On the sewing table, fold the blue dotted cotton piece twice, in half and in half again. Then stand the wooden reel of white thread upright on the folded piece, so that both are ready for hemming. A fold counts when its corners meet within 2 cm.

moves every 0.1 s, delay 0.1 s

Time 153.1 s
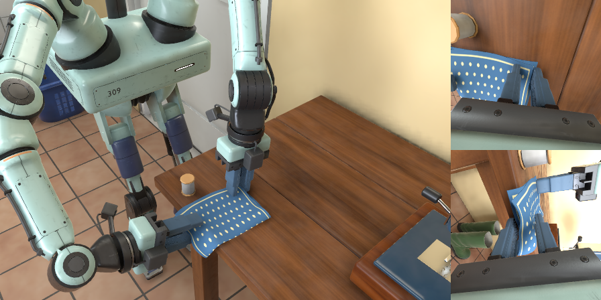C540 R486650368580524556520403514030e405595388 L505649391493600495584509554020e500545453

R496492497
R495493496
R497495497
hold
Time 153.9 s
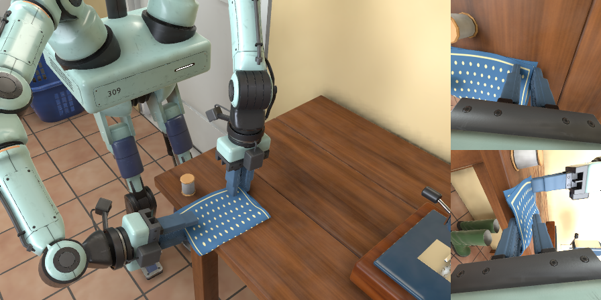C540 R484647367581524554520403513023e402593388 L505649391493600495584509554020e500545453

R496498498508500489500
R497498498508500488500
R498499499506499491500
R499499499
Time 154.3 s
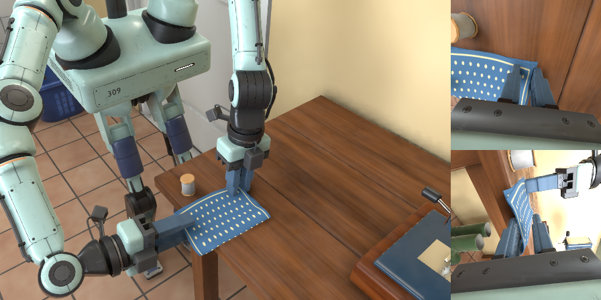C540 R483646366583510555509401506023e404599389 L505649391493600495584509554020e500545453

hold
hold
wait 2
R501501501
R501502501500500500495
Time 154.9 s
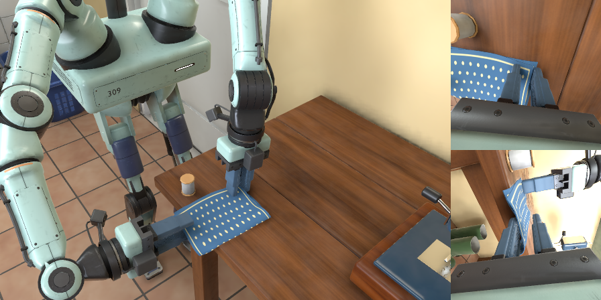C540 R483646366582507556506400504023e407603391 L505649391493600495584509554020e500545453

R501504501
R501505500500500500495
R501505500
R501505500500500500495
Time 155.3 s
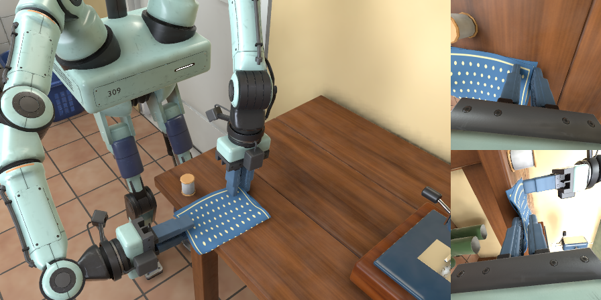C540 R483647366582507556506400504013e408604391 L505649391493600495584509554020e500545453

R500505500
R500505500
hold
hold
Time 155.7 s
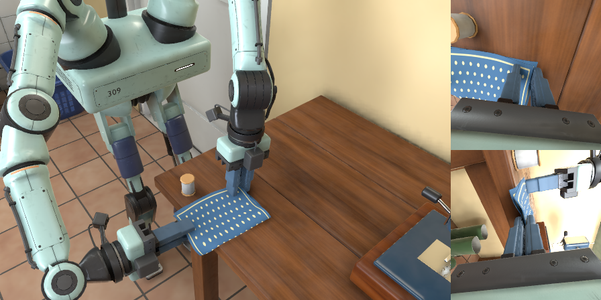C540 R483649366582507556506400504007e409606392 L505649391493600495584509554020e500545453

hold
R500500500500500500495
hold
hold
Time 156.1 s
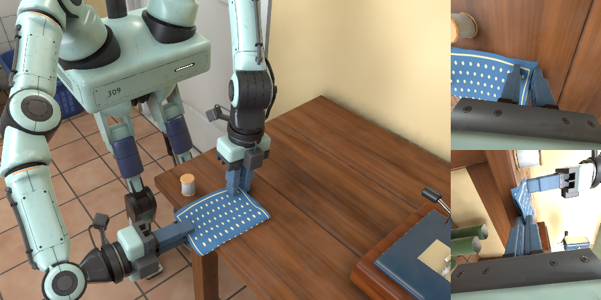C540 R483649366582507556506400504003e410606392 L505649391493600495584509554020e500545453

hold
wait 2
R501499500496500507500
R501498500492500513500
R500496500488500519500
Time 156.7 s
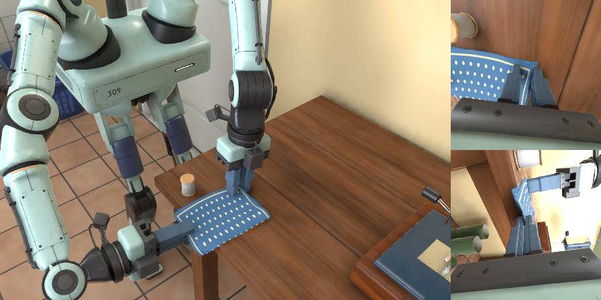C540 R483649366582510556508401506003e409605392 L505649391492600495584509554020e500545453

R499496500486500521500 L500500500
R500496501485500521500 L500496500
R501495501485500521500 L500492501
R502495502486500521500e497447496 L501485502
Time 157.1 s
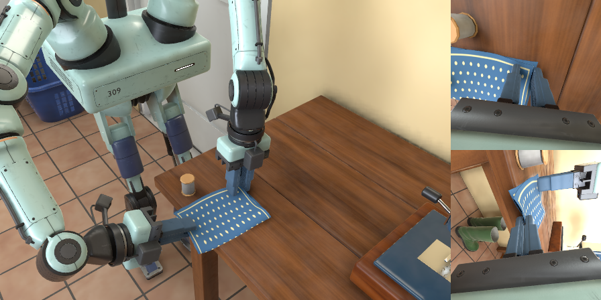C540 R483648366577536552530407520003e402588387 L505649391493600495584509554021e500545453

R502494502486500521500 L502479504500500500503
R503494502486500521500 L504474507
R503493502486500521500 L505471510500500500506
R503492502486500521500 L506470514500499500500
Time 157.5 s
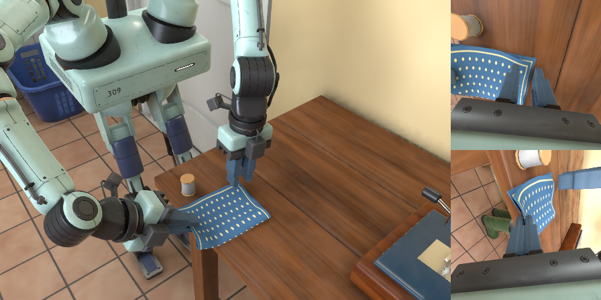C540 R484646367566560545550420534003e402571386 L506642393493600495584509554029e501541455

R504491502485500521500 L506470516500497500505
R506490504485500521500 L506472519501495500500
R508489506486500522500 L506473521501494499505
R511488507486500522500 L505473524502494499500
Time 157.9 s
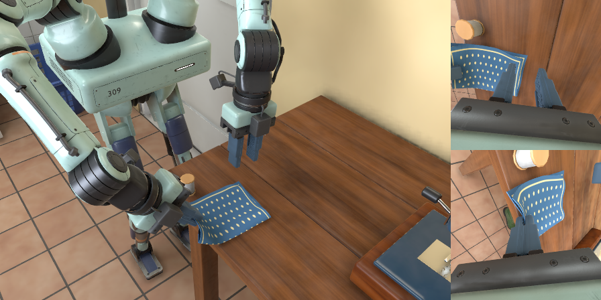C540 R486643368550580533566440545003e409555388 L508633398493600495582509557039e501532460

R512488508486500522500 L504473527502494499505
R513489509486500521500 L503473530501494499500
R513492509486500521500 L502473532501494499505
R514493509486500521500 L502474535501494499500
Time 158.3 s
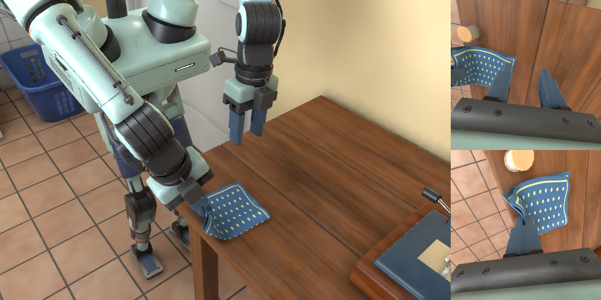C540 R489640370529594520578465552003e422543395 L509624406494600496578507562049e501523467

R514495509485500521500 L501474538502494499505
R515495509485500521500 L500474541502494499500
R515496509485500521500 L500475544502494499506
R515497510486500521500 L498475546501494499500
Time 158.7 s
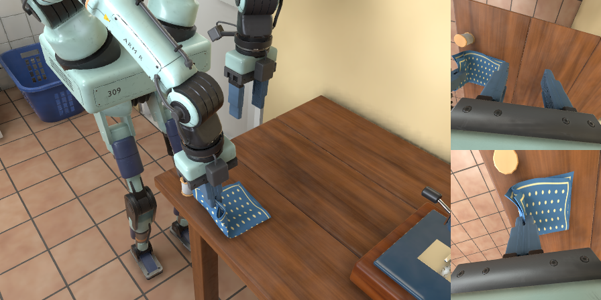C540 R494638373506600504583492556003e437537404 L509616418496600497574505567060e500514478

R516498510486500521500 L498476549501494499505
R516501511485500521500 L497475551501494499500
R517503511485500521500 L497476554502494499505
R517507512485500522500 L497476557502494499500
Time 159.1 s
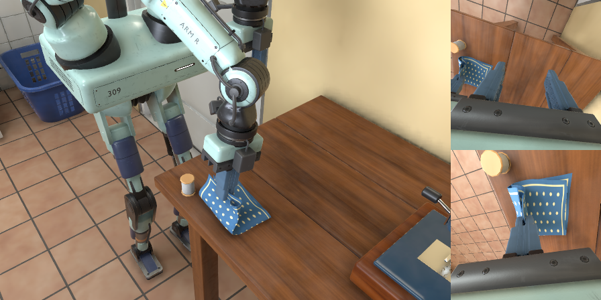C540 R499638377483598489581520555003e453539415 L509608434497600497569504572070e499505492

R517508511486500520500 L496477560502494499505
R512507509490500515500 L495477563502494499500
R507504505 L495478565501494499505
R502501502 L494478568501494499500
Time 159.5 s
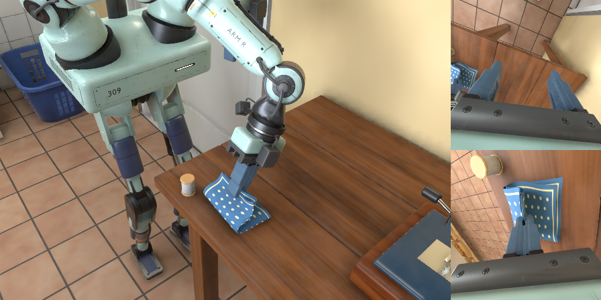C540 R504640380464590475574544550003e466550424 L507600453499600499564502577080e498500512

L494480566501494499500
L496486549
L498492528
L500497510502499500500
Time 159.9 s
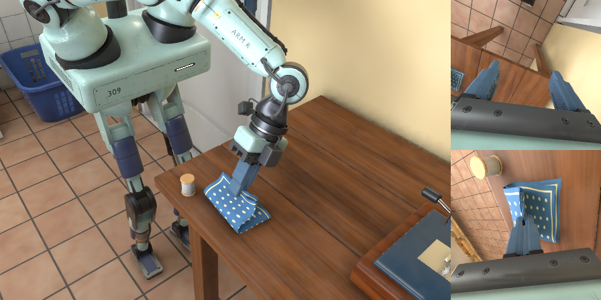C540 R504640380463589474574545550003e468551426 L505594472500600499560501580080e497501538

hold
hold
hold
R505504503498501504500
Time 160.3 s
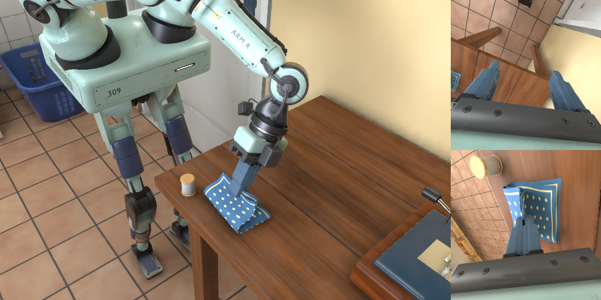C540 R504640380463589475574545550003e468551426 L505594474500600500559500581080e497501540

R511508506495502507500
R515512509493502510500
R515512509492502511500
R512512508493501511500
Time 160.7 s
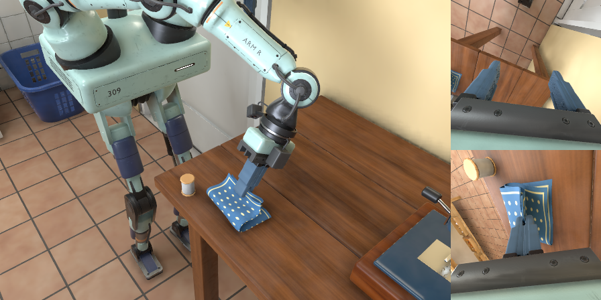C540 R507642382456585471571553546003e471558428 L505594474500600500559500581080e497501540

R510511507493501510500
R506508505495500508500
R503505503497500504511
R501501501500500500500
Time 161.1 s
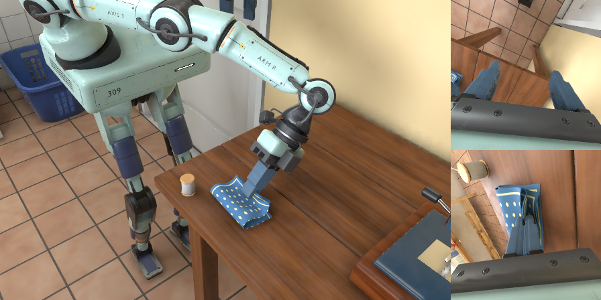C540 R510645384447577466565563542003e476576433 L505594474500600500559500581080e497501540

R500499500502500497500
R501497500
R502498501
R504499503501500498500
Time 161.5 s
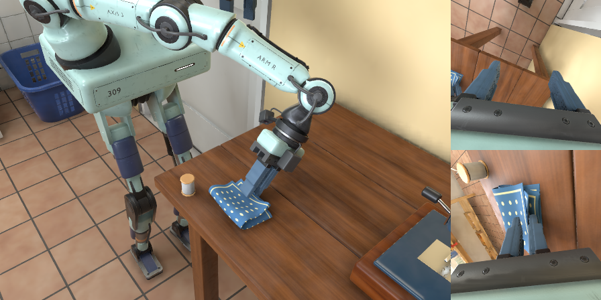C540 R510645384448579467567561542014e476576433 L505594474500600500559500581080e497501540

R505498503502500497504
R506493504505500492500
R507486504508500488515
R506477503510500484500
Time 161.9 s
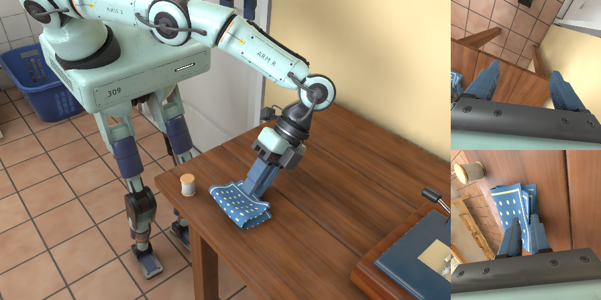C540 R511645385451581468568559544018e476573433 L505594474500600500559500581080e497501540

R503472501511500483500
R501479487512499482500
R501491474512499481500
R501502465513499481500
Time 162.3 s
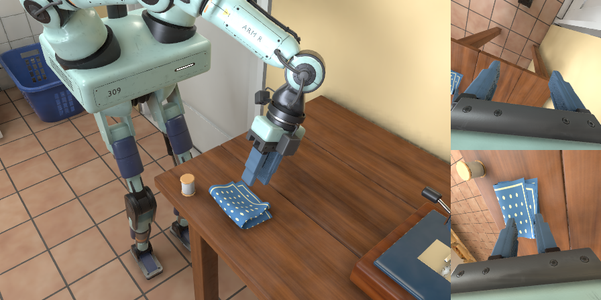C540 R513637384469593480578537550030e470555428 L505594474500600500559500581080e497501540

R502508464513499481500
R503509470513499481500
R504510478512499481500
R503511487509499485500
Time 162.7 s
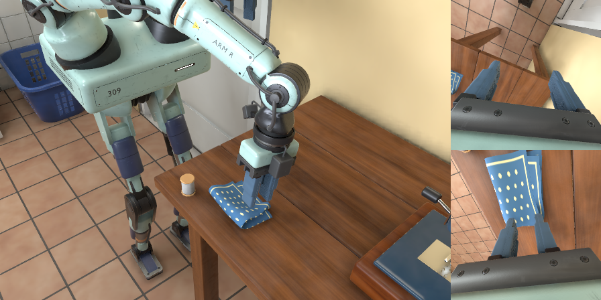C540 R514639374489599494583513555030e462554416 L505594474500600500559500581080e497501540

R502512494505499490500
R501514498
R501516500
R500519500
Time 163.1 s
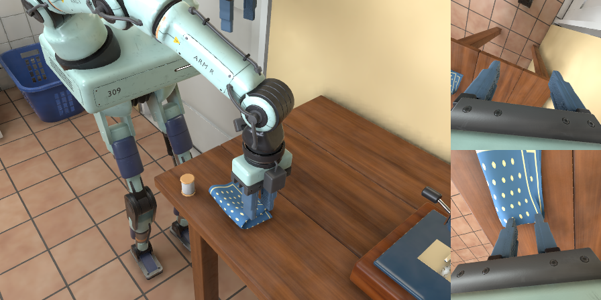C540 R515643371500600500583500556030e457555410 L505594474500600500559500581080e497501540

R500519500
R499515500
R500507500
R500493500
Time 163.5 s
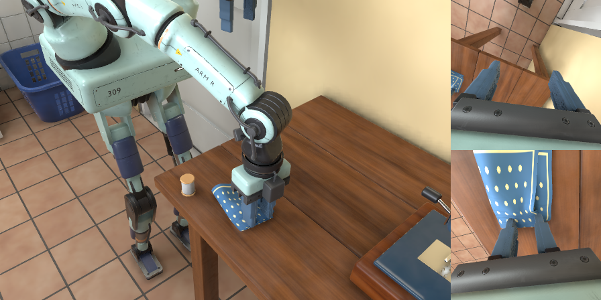C540 R514648371500600500583500556030e458559410 L505594474500600500559500581080e497501540

R500480500500500500507
R499471501500501501500
R498467504499501501513
R493468513499501503500
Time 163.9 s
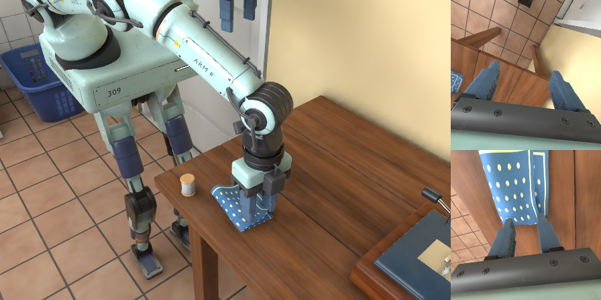C540 R514642371500600500583500556048e457556410 L505594474500600500559500581080e497501540

R490468522498501503511
R484469533498502504500
R482471538498502503500e485451516
R485479531
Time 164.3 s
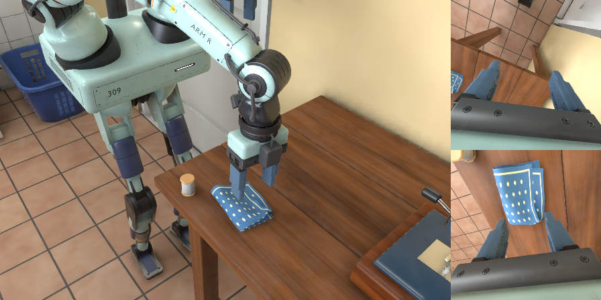C540 R511632378497600498584504554059e455544414 L505594474500600500559500581080e497501540

hold
R496496507500500501500
hold
R500500500
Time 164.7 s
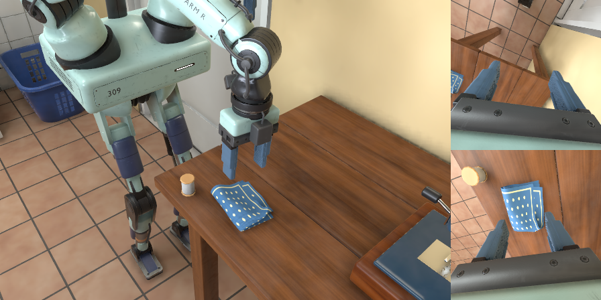C540 R508628385495600497584506554059e451535417 L505594474500600500559500581080e497501540

hold
R500510505500501500483
R500529513
R499542518501502499489
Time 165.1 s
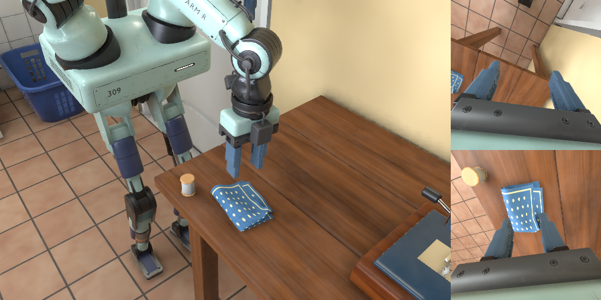C540 R508629385495600497584506553042e452535417 L505594474500600500559500581080e497501540

R500546517501502499500
R500538510
R500530505
R500522502
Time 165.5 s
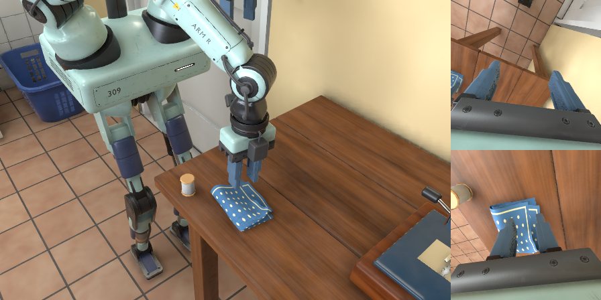C540 R508643390496600498585505552033e455539417 L505594474500600500559500581080e497501540

R500516501
R500511500
hold
hold
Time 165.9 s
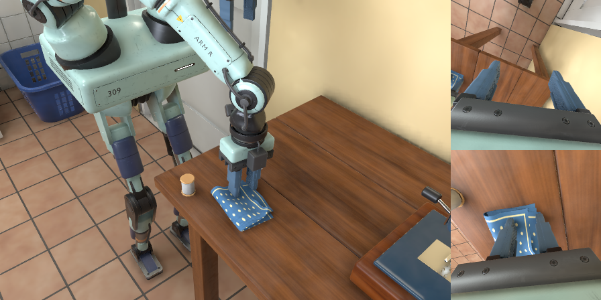C540 R508648390496600498585505552033e457543416 L505594474500600500559500581080e497501540

R501501500
R502501501499500501496
hold
R503500502499500501496
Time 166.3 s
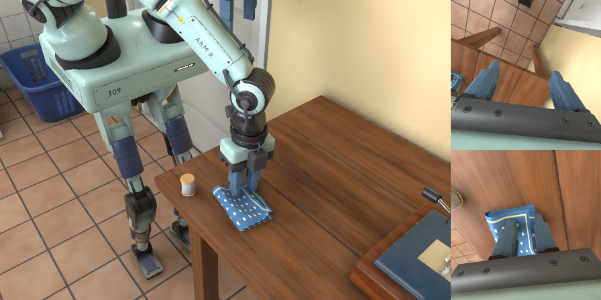C540 R508648390495600497585505552029e457543416 L505594474500600500559500581080e497501540

hold
R502501501500500501500
hold
hold
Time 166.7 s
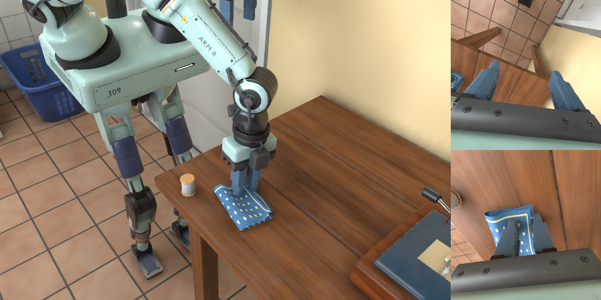C540 R509648391495600497585506552025e458544417 L505594474500600500559500581080e497501540

hold
R501501501500500500497
hold
hold
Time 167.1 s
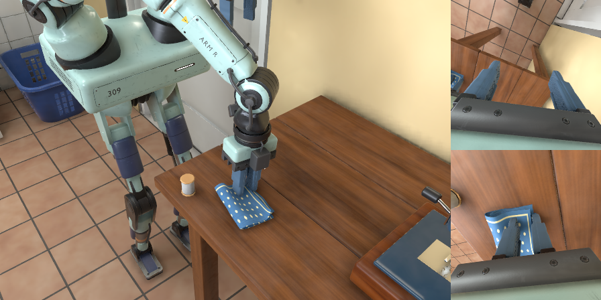C540 R509648391494600497585507552022e458544417 L505594474500600500559500581080e497501540

R500500500
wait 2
R500498500
R500492500
R500481499500500500507
R500469499
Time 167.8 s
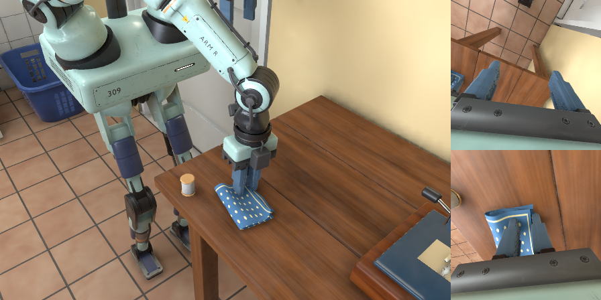C540 R509648391494600497585507552022e458544417 L505594474500600500559500581080e497501540

R499458492500499499538
R497449482500498499500
R496453477
R497468482500498500500
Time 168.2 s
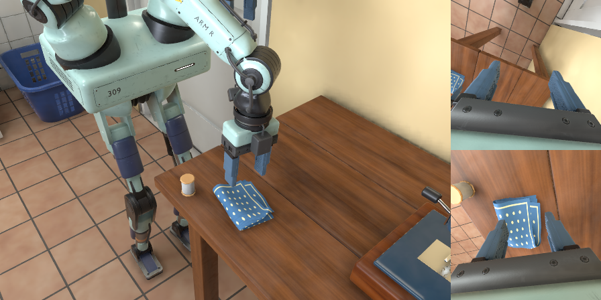C540 R509636389495600496585506552060e455537418 L506594474500600500559500581080e497501540

hold
R500496498
hold
hold
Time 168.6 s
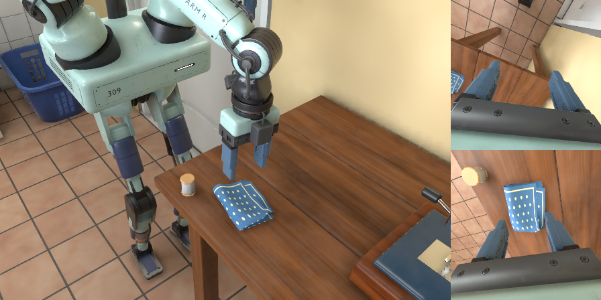C540 R508628385495600497584506554060e452535417 L505594474500600500559500581080e497501540

R495513506500508500500
R491525512500516500497
R489535516500522500500
R490534514500524500500
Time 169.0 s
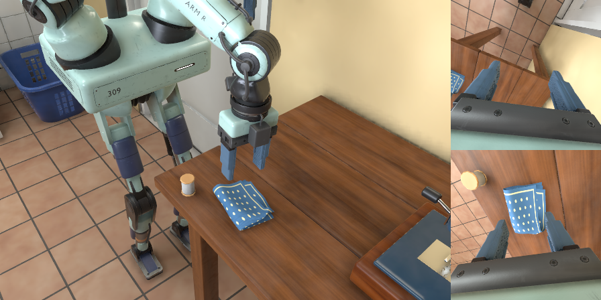C540 R507631386495600497587506548057e452535417 L505594474500600500559500581080e497501540

R494530509500518500500
R498526505500511501500
R501521503500505500500
R503518501
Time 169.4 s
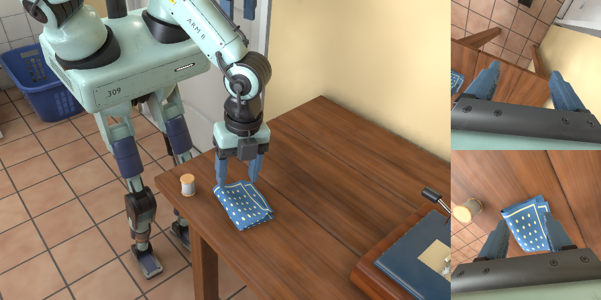C540 R504640389494600498595506529057e455537418 L505594474500600500559500581080e497501540

R503514500
R504511501
R504509501
R503508501
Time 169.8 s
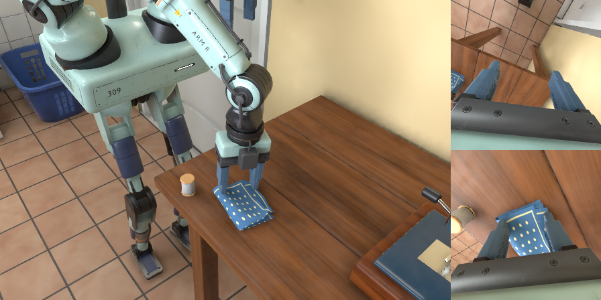C540 R505646390494600498596506527057e457541418 L505594474500600500559500581080e497501540

hold
R501503500
R501501500
R502501500500500501496
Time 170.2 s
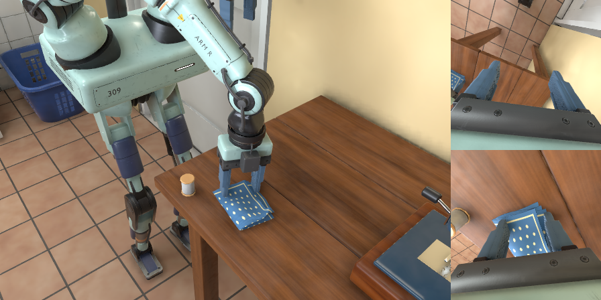C540 R506648390494600498596506527057e458542418 L505594474500600500559500581080e497501540

R502501501
R502501501
hold
hold
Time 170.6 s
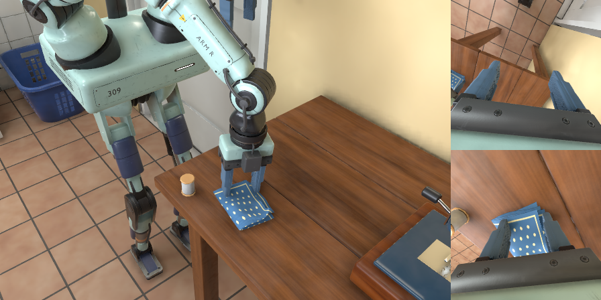C540 R507648390493600498596507527053e458543418 L505594474500600500559500581080e497501540

R501501500
R501501500500500501497
hold
hold
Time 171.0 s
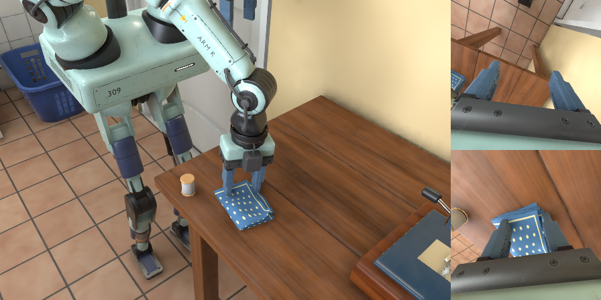C540 R507648390493600498596507527051e459543418 L505594474500600500559500581080e497501540

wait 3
R499496500
R499489500500500500503
R499478500500499500500
R499469499500497499503
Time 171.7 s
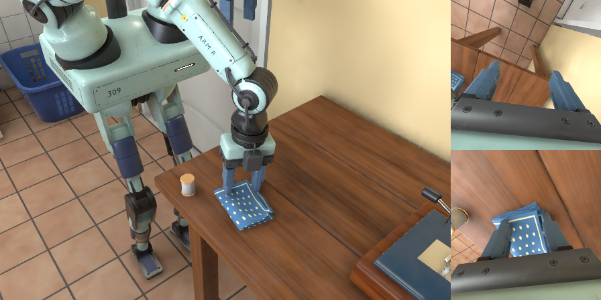C540 R507648390493600498596508526050e459543419 L505594474500600500559500581080e497501540

R500464496500491499500
R501463492501484499504
R503464486501478500500
R504467482501476500500
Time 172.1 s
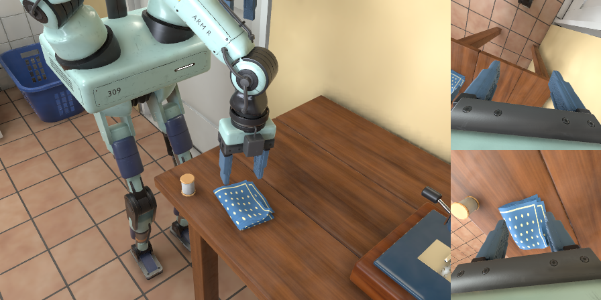C540 R507637389494600497594507534060e455537419 L505594474500600500559500581080e497501540

R503477485500482500500
hold
R500496497
hold
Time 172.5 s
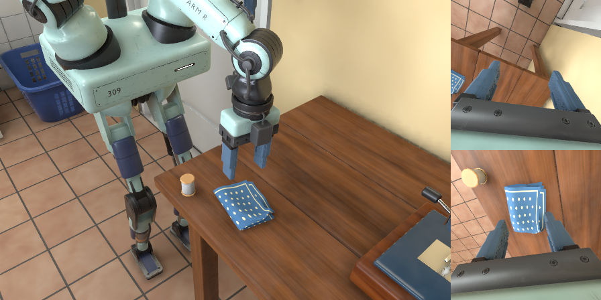C540 R508629385495600497585506553060e452535417 L505594474500600500559500581080e497501540

hold
hold
R483501505496497496496
R466503510493493491491
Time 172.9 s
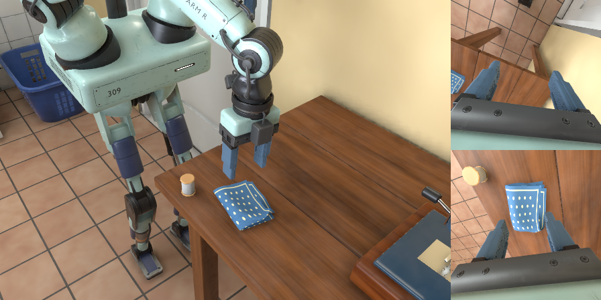C540 R508628385495600497584506554060e452535417 L505594474500600500559500581080e497501540

R448503515489489488500
R439503518488487485495
R440503519488487486500
R444503519489488487500e467463524
